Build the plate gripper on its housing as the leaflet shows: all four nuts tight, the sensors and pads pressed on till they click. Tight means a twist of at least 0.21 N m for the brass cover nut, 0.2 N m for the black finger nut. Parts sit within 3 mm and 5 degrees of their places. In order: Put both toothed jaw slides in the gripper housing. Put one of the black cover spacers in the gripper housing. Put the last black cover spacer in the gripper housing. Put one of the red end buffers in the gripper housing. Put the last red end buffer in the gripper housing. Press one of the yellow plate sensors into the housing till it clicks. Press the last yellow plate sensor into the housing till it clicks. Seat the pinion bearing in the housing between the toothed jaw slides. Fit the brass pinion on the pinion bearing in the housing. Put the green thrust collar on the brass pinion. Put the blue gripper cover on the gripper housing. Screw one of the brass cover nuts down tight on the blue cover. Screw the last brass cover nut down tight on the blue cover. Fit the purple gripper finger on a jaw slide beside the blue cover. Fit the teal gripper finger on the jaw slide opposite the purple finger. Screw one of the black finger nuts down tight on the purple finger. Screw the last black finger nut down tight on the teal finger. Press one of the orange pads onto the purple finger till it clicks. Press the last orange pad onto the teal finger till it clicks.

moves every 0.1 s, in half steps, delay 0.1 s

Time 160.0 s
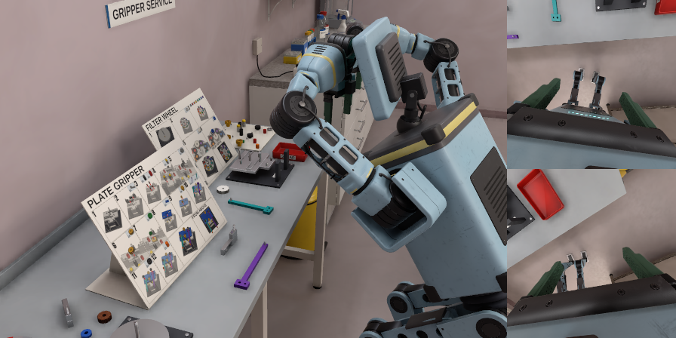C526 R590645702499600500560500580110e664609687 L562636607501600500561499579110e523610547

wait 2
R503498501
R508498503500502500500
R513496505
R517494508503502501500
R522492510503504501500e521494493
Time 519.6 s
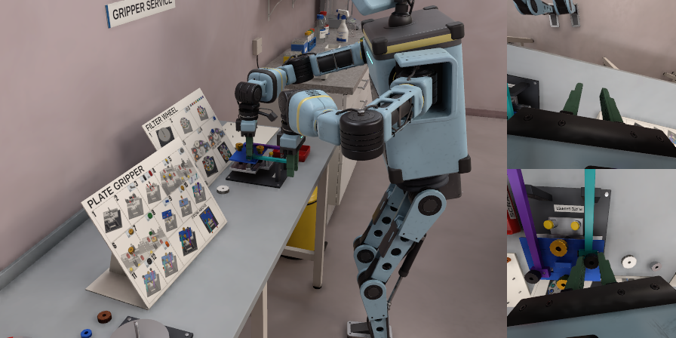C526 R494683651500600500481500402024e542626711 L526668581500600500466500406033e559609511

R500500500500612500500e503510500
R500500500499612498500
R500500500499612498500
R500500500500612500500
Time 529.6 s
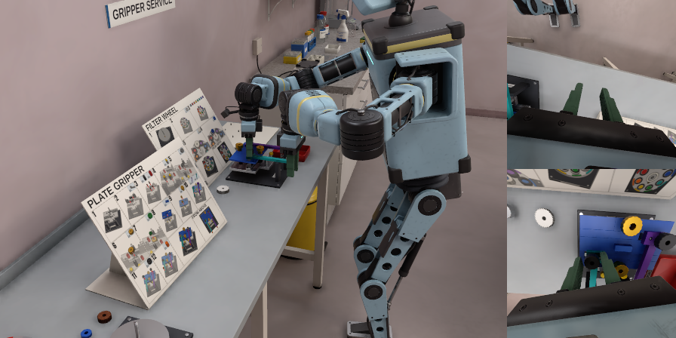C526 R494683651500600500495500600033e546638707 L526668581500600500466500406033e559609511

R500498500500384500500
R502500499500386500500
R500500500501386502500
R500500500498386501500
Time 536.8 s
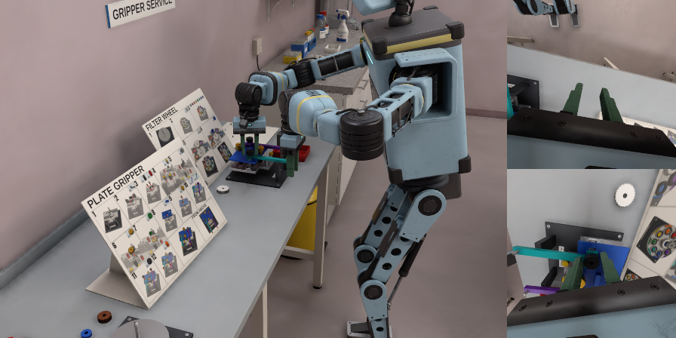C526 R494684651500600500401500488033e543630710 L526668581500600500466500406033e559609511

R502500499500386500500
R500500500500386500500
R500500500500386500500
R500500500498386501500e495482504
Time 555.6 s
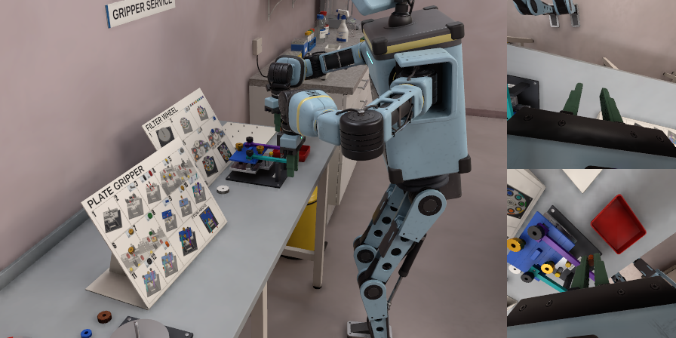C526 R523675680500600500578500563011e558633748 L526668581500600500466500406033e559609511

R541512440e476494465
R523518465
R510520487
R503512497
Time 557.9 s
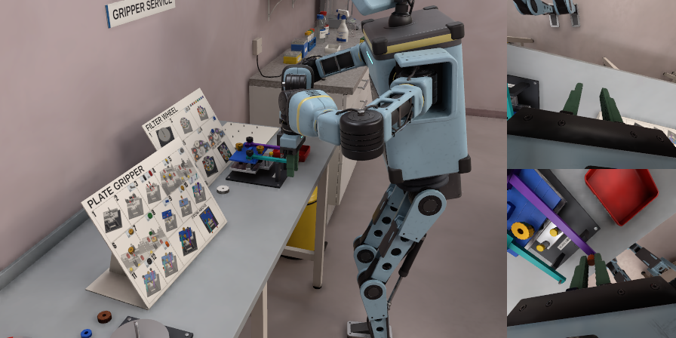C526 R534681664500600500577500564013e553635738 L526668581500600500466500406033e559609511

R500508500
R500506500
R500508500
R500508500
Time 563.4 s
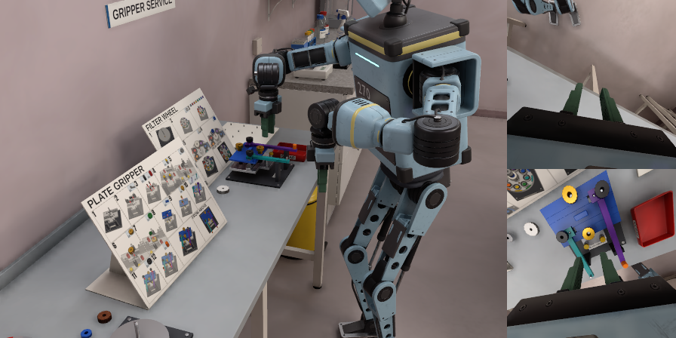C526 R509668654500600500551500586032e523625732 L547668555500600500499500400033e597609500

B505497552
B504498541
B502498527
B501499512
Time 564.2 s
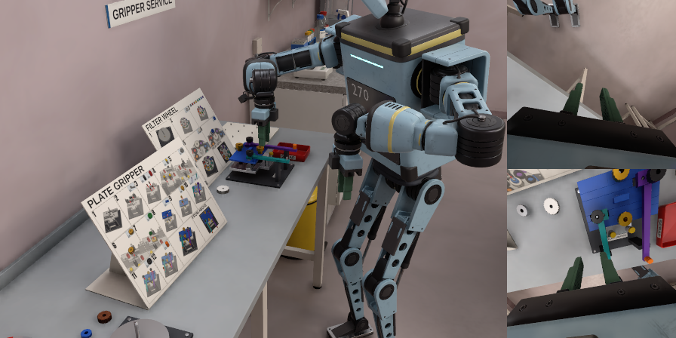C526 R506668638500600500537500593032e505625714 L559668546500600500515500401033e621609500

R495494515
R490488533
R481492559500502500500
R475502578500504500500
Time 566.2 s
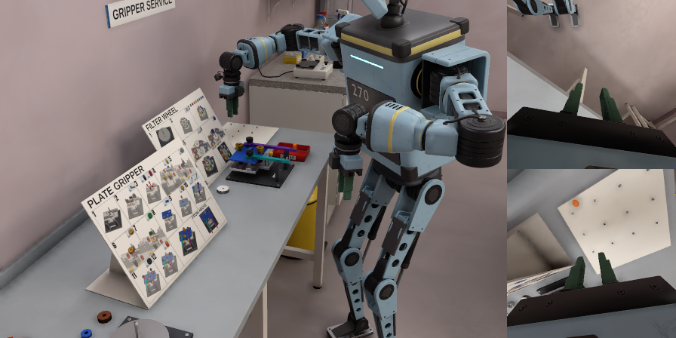C526 R475677731500600499556501583026e540608770 L559668546500600500515500401033e621609500

R414546538
R416552527500502502500e445534452
R436556517
R457554509
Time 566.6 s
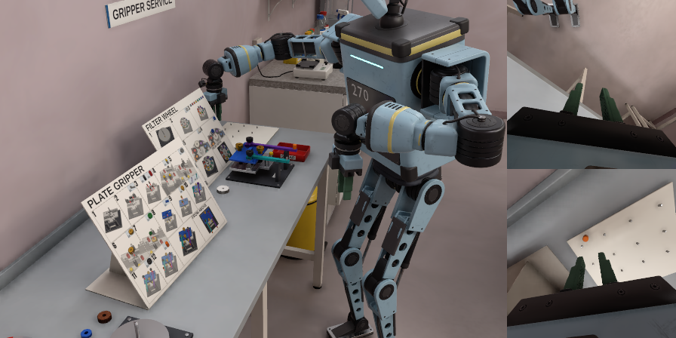C526 R457687739500600499559501581026e530615762 L559668546500600500515500401033e621609500

R480548502
R494530499
R498514498
hold
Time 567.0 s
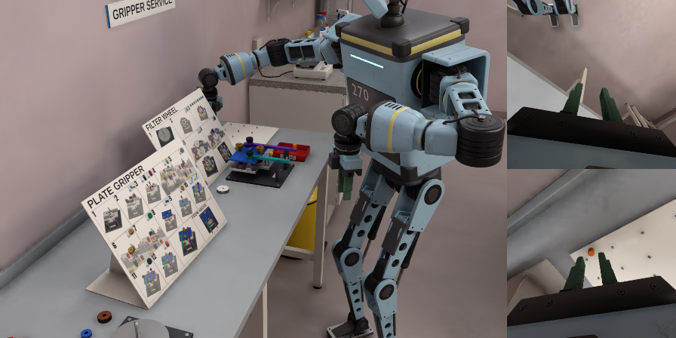C526 R453695740500600500559500581026e526620756 L559668546500600500515500401033e621609500

hold
hold
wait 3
R502512500
R502526500
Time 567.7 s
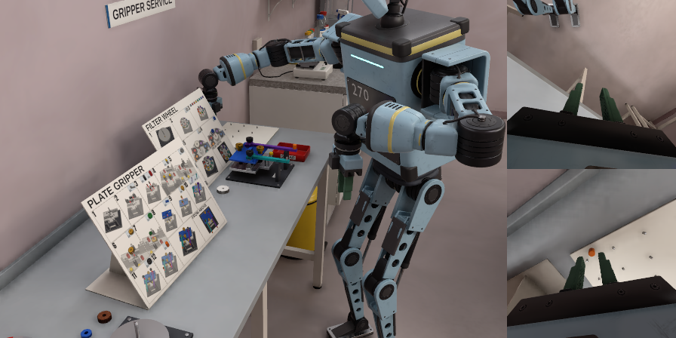C526 R453695740499600500559501581026e525620756 L559668546500600500515500401033e621609500

R502536500
R500538502
R500530500
R500518500
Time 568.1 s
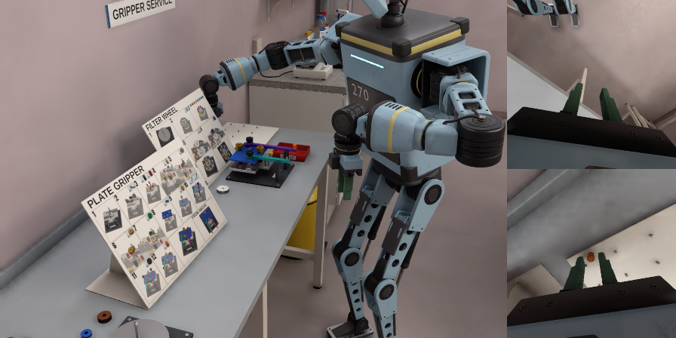C526 R453702740500600500559500581026e525623754 L559668546500600500515500401033e621609500

hold
R500502500
R500500500502500500474
hold
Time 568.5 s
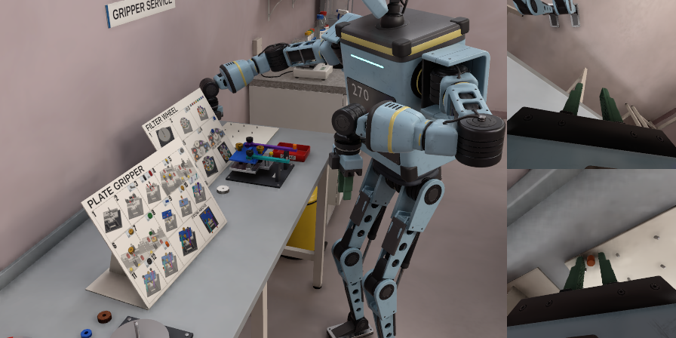C526 R453705740499600500559501581026e525624754 L559668546500600500515500401033e621609500

hold
hold
R500498500
R500486500
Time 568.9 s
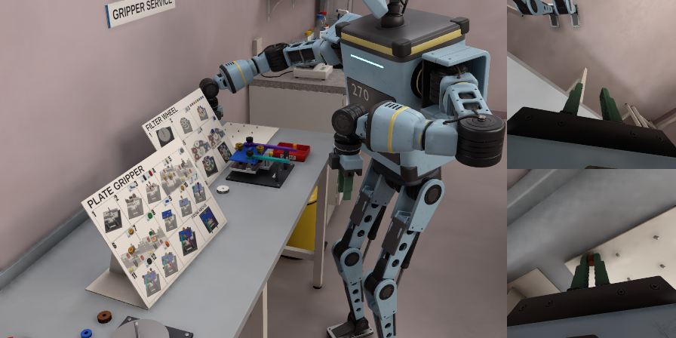C526 R453705740500600501559500581011e524624754 L559668546500600500515500401033e621609500

R500470500
R500448500
R500430500
R504414497
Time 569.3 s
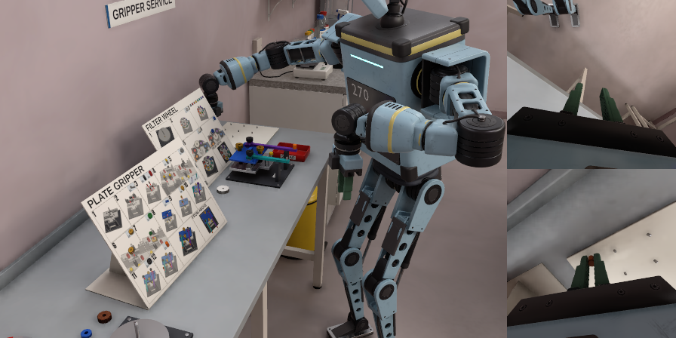C526 R453698740499600501559500581011e525621756 L559668546500600500515500401033e621609500

R513404493500498498500
R537412480
R563430467
R579450458500498500500
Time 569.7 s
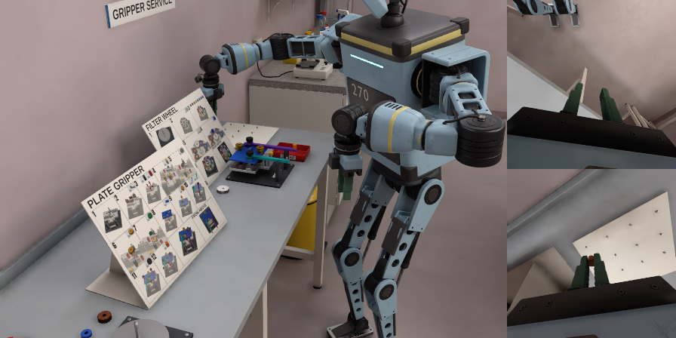C526 R457679737500600500558500582011e530614761 L559668546500600500515500401033e621609500

R587466448
R588482440498496498500
R587492434
R584498430500498498500
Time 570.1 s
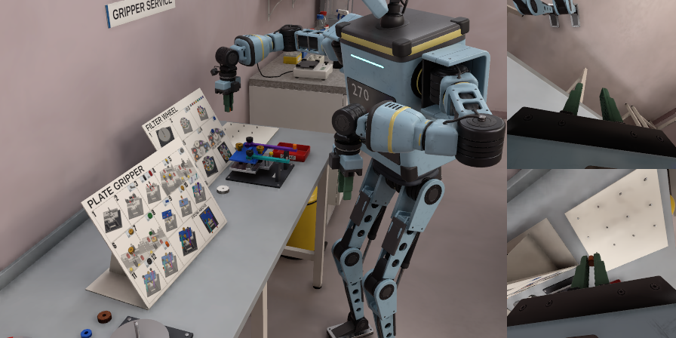C526 R475671726499600501556500583011e539608769 L559668546500600500515500401033e621609500

R581502427500498498500
R578508423498496498500
R576510420
R571510416500496498500
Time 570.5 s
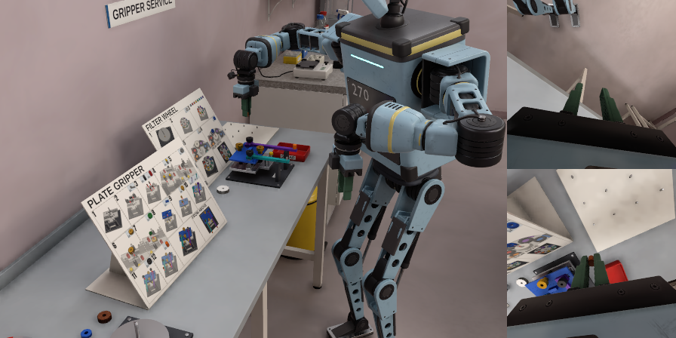C526 R493671710499600500554500584011e541607770 L559668546500600500515500401033e621609500

R567508415e460522471
R560506411500498500500
R553502406498498500500
R546502401498498498500
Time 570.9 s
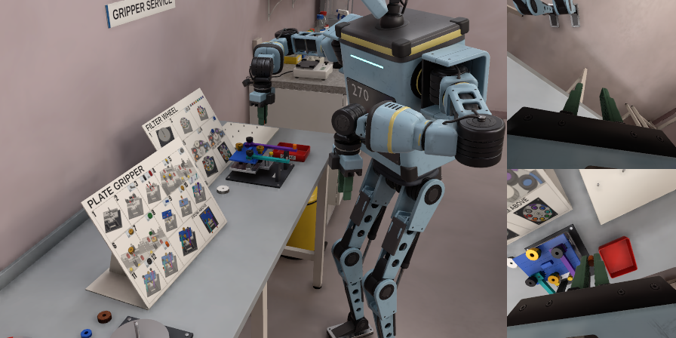C526 R508672692500600501553500585011e532612764 L559668546500600500515500401033e621609500

R539500398
R532498396500496500500
R528496394e436534394
R524496395e445526391
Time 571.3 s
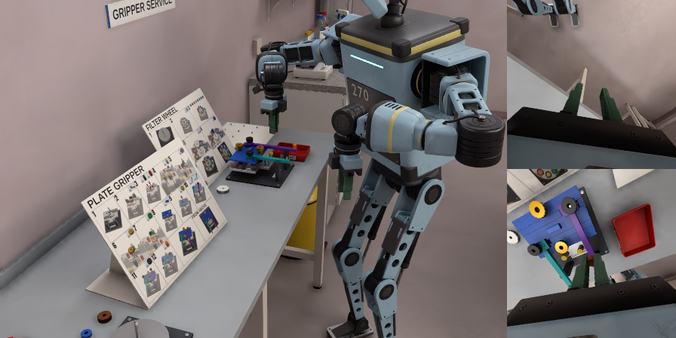C526 R517672669500600500551500586011e518622746 L559668546500600500515500401033e621609500

R525500399498500500500e456526393
R524508414e471526406
R517514431e483522426
R508516460
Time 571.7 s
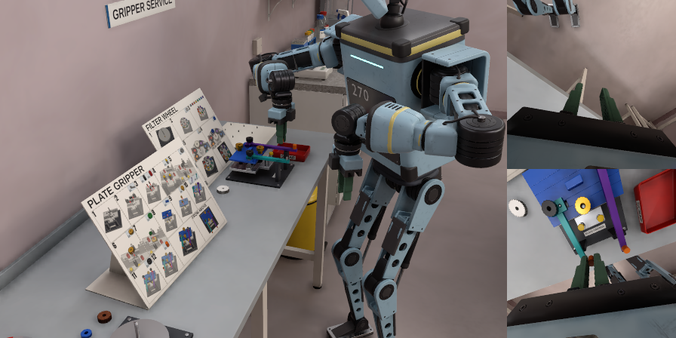C526 R522673648500600500551500586011e508628723 L559669546500600500515500401033e621609500

R505520485
R502514498
hold
R500500500
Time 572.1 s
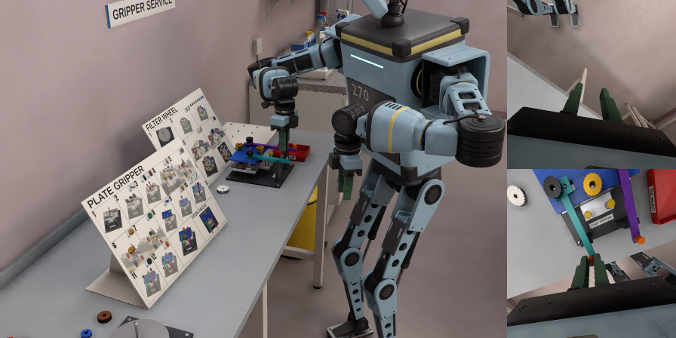C526 R523676642500600500551500586011e507631717 L559668546500600500515500401033e621609500

hold
hold
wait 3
R504502497
R505502497
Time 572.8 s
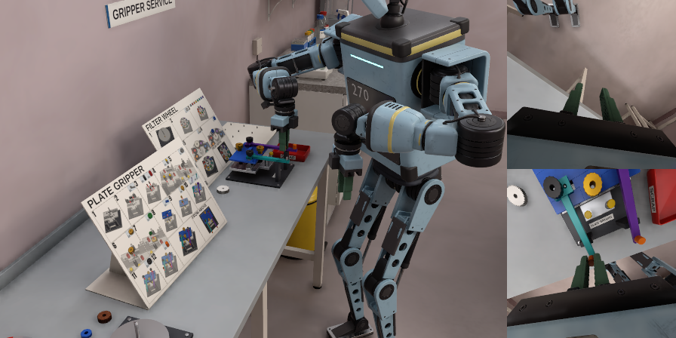C526 R523676642500600500551500586011e507631717 L559668546500600500515500401033e621609500

R507502496
R507502496
R505502497
R505502497
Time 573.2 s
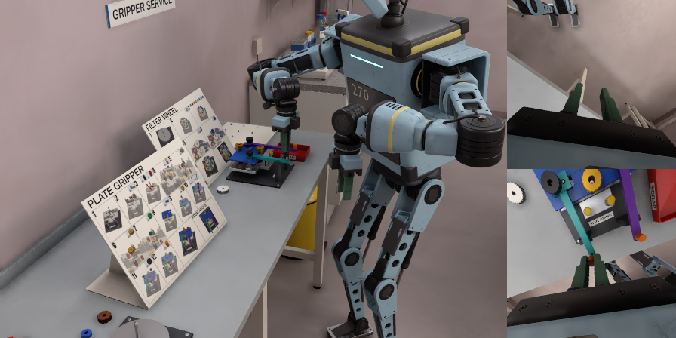C526 R525677641500600500551500586011e507632716 L559668546500600500515500401033e621609500

R505502497
R504504497
R502506500
R502508500
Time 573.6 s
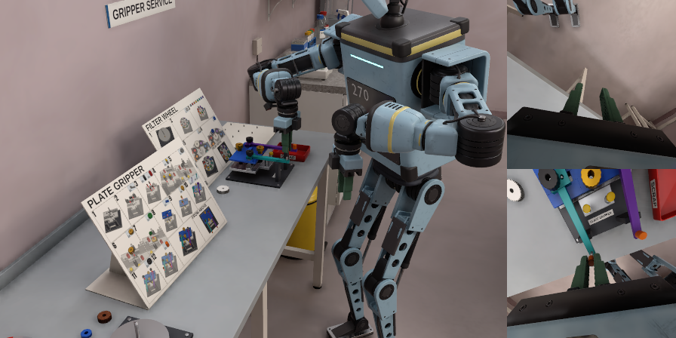C526 R526677641500600500551500586011e507632715 L559668546500600500515500401033e621609500

R500508500
R500508500
R500506500
R500506500
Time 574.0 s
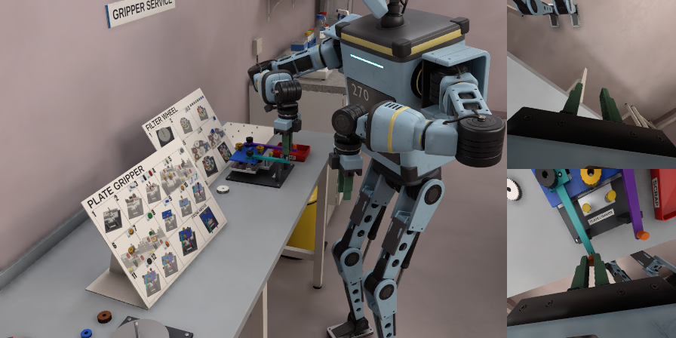C526 R526679641500600500550500586011e508633715 L559668546500600500515500401033e621609500

R500508500
R500508500
R500510500
R500510500
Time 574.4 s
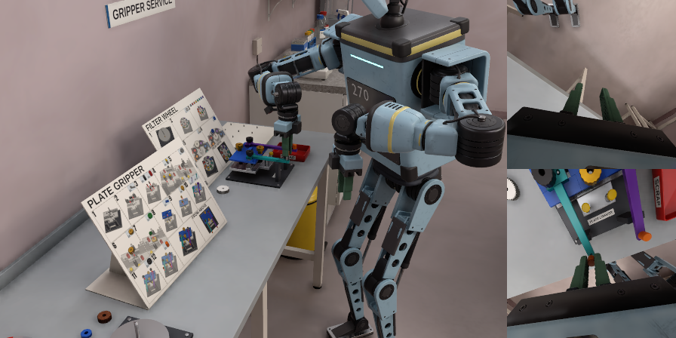C526 R526681641500600500551500586013e508634715 L559668546500600500515500401033e621609500

R500510500
R500510500
R500510500
R500508500
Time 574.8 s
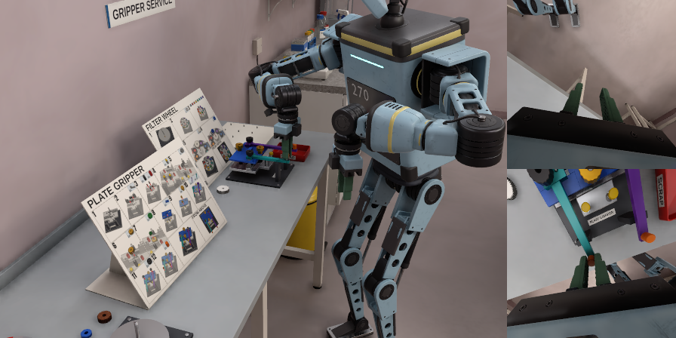C526 R526683641500600500551500586013e508635715 L559668546500600500515500401033e621609500

hold
hold
hold
R500502500
R502504500502498500500
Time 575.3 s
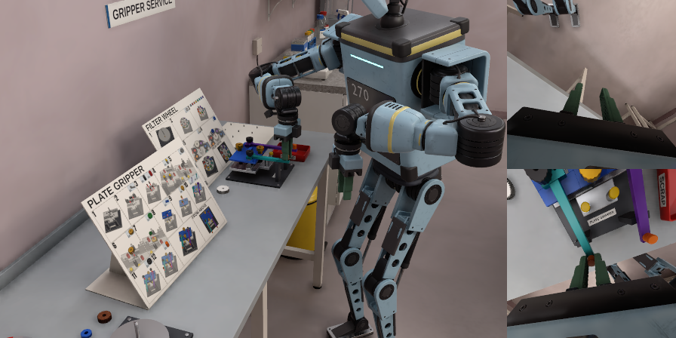C526 R526684641500600500551500586013e509635716 L559668546500600500515500401033e621609500

R502506500
R500510500
R500512500
R500516500
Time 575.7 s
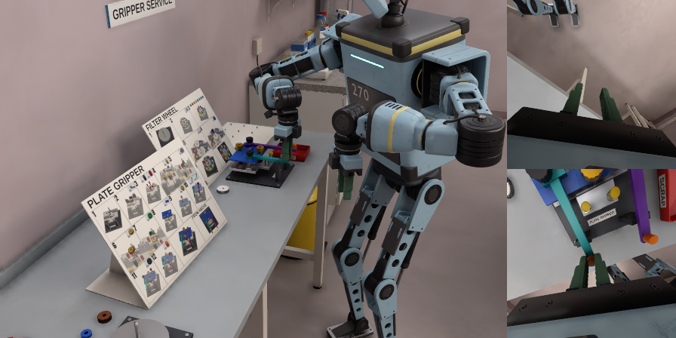C526 R526684641500600501550500587013e509635715 L559668546500600500515500401033e621609500

hold
hold
R500508500
R500500500502500500500
hold
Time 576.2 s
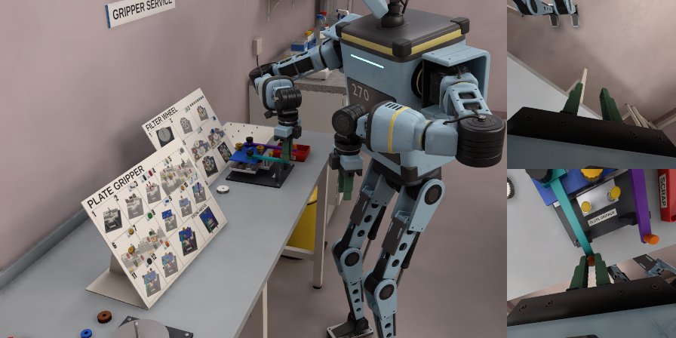C526 R526685641500600501550500587013e509636715 L559669546500600500515500401033e621609500

R500500500500500500510
R500500500500500500509
hold
hold
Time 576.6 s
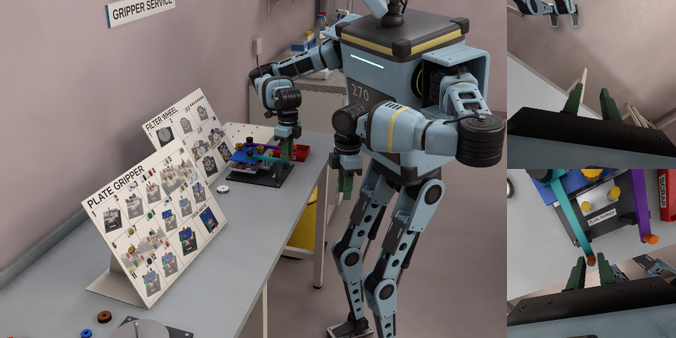C526 R526685641500600501550499587022e509636715 L559668546500600500515500401033e621609500

R500498500
R500488500
R500476500
R497464505500496500500
R495454513500490500525
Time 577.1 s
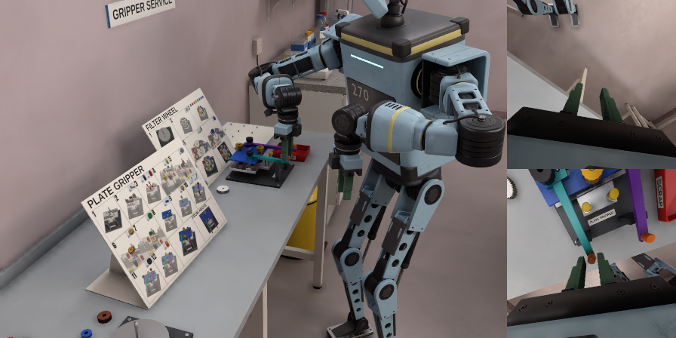C526 R526682641500600501550499587022e508635714 L559668546500600500515500401033e621609500

R485446529500472500500e492458530
R478446545500454500540
R471450557500446500532
R471456561502446500540
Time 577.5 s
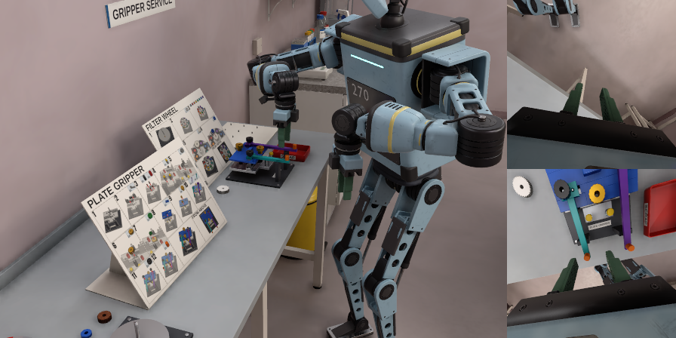C526 R523670647499600501531500595060e507626721 L559668546500600500515500401033e621609500

R474464554502462500533
R480472543500480500522
R485480527
R491488516
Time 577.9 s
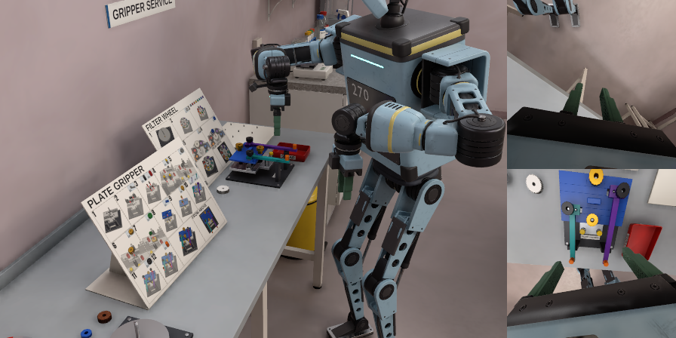C526 R517662658499600500502500600110e510619734 L559668546500600500515500401033e621609500

R495496507
R498498502
hold
R500500500
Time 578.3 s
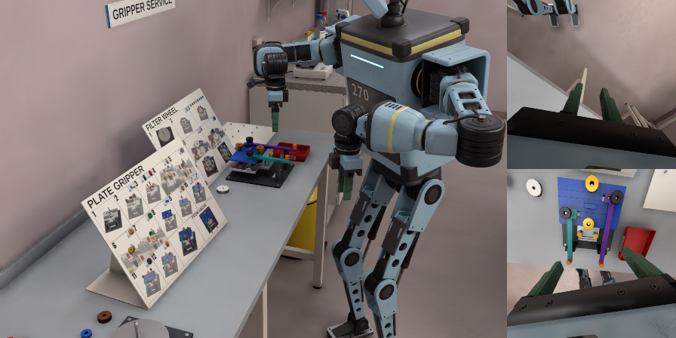C526 R516661661499600500502500600110e511618736 L559668546500600500515500401033e621609500

hold
hold
hold
hold
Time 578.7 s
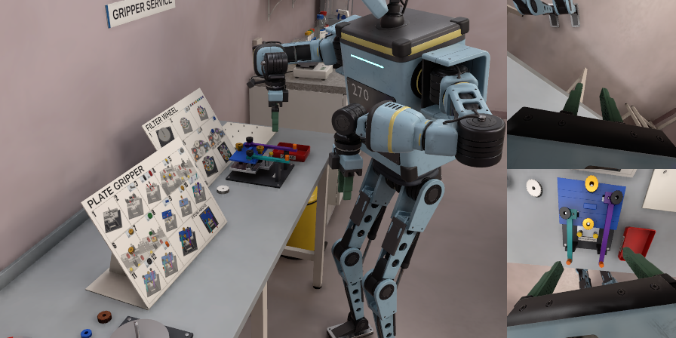C526 R516660661499600500502500600110e511618736 L559668546500600500515500401033e621609500

hold
hold
hold
hold
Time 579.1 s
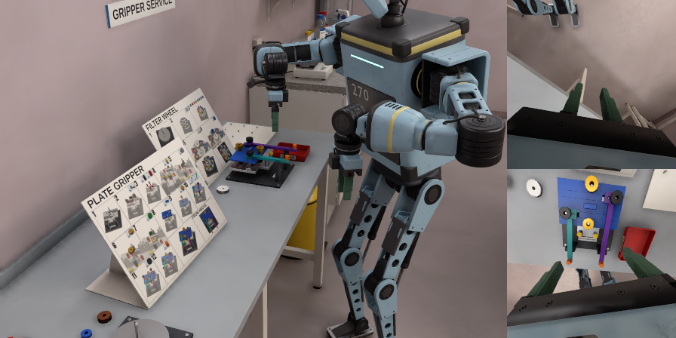C526 R516661661499600500502500600110e511618736 L559668546500600500515500401033e621609500

done
